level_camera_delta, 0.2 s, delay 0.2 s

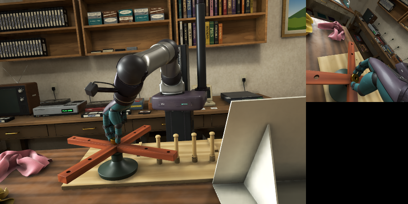R -134 226 625, 0 100 0, -59 0 81, 22, tips 16 28 124, 24 64 125, 6 65 124, -10 43 56, -22 41 51. Base. Camera 348, -1 19 98, 100 7 0

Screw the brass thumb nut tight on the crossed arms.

R502501500500489500501t500499500i500502500m500502500r500500500l500500500
